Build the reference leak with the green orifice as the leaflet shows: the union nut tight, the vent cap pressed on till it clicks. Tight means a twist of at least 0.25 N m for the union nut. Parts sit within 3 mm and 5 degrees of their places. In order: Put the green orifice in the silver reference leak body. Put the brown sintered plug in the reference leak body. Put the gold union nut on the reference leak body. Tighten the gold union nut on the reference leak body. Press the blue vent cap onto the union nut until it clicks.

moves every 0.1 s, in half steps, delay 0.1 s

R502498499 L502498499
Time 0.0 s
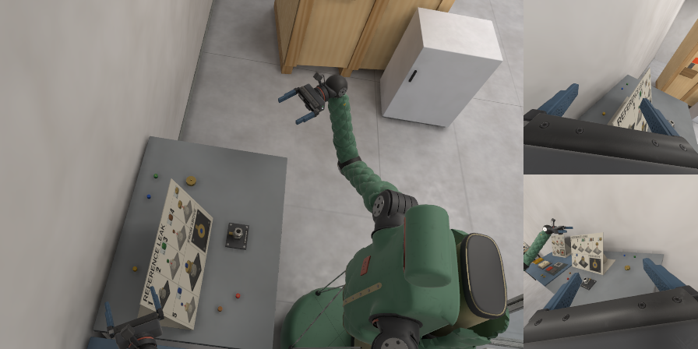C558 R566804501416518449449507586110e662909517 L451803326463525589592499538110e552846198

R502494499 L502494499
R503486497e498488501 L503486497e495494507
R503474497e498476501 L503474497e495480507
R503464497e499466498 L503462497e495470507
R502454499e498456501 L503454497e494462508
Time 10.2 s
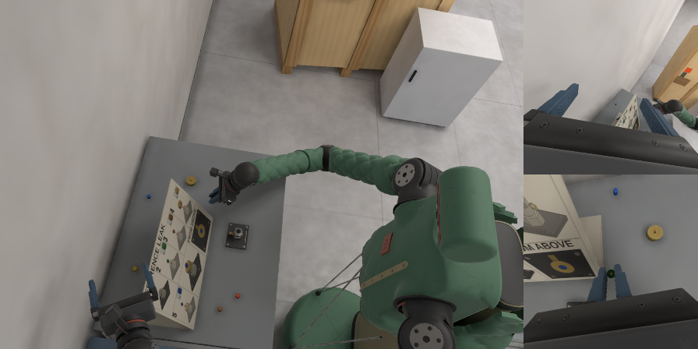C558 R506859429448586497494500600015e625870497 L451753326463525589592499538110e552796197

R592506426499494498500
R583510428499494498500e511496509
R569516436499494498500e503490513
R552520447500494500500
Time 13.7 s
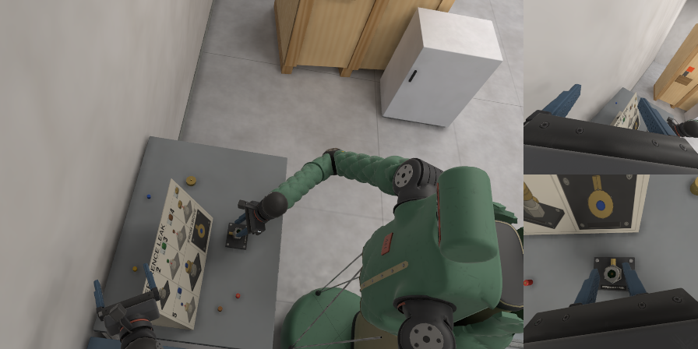C558 R528863408449586493487500599045e629871498 L455758327461527588591499540090e556795194

R519404571500512503500e482430568 L581588523483486493500
R523418591500516503509e512442563 L581594523481484490490
R525434605498518504500e542450561 L578598523480482489500
R527450611498518504507e563450564 L575600520480482489490
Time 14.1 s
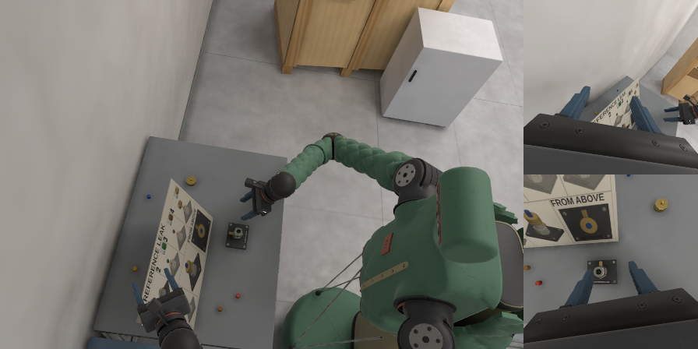C558 R532844424447585498496500600063e632857513 L471777331454540579587499550070e564794187

R528462618501518504500e580444565 L574602518481482487500
R528474618501518504500e590440562 L571600518480482486490
R528488616501518504500e599440557 L570602516480482486500
R528498608501518504500 L570608516481482484490
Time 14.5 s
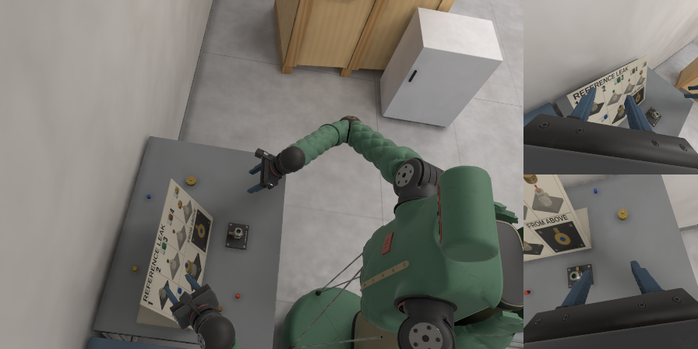C558 R537838449444583505509500600070e652844527 L486799335449555566579500561050e565797187

R522508590501518504500 L567610513481482484500
R515516564501518504500 L560608511483482483500
R510516539501514504500 L557612511483482483500
R506512519501508502500 L552612508483482483500e481550533
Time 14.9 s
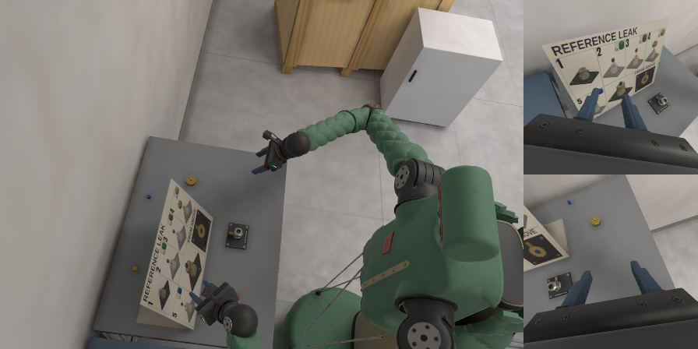C558 R541840466443581512522501598070e667837532 L500823338448568551570500572040e563807191

L552616508484482482500e482552537
L548616506484482482497e483554538
L542610503486482481500
L535604501487482482500
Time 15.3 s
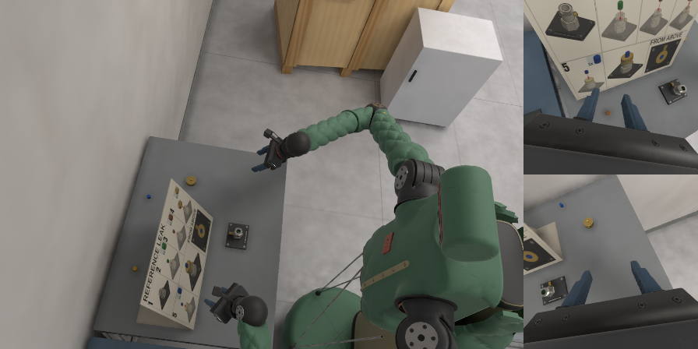C558 R541842468443581514524500597070e668837532 L510848340452580536560500580040e561818198

L524584500488484484500
L518566500491488487500
R502498499 L511544498494492490500
L506522498496496495500
